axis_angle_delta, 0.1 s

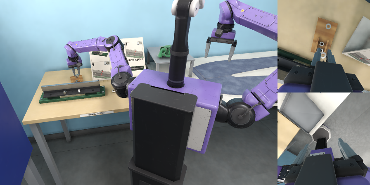R 336 -126 1168, 0 0 -100, 0 -100 0, 94. L 325 781 891, 14 17 -98, 77 -64 0, 22. Base. Camera -576 -134 1527, 75 35 -56, 42 -91 -1

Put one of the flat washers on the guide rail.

right position: 0.0 0.1 0.0
left position: -4.9 -5.1 0.3; rotation: -0.06 0.06 -1.00 9.0; gripper: 0.0
base: 0.0 0.0 0.0
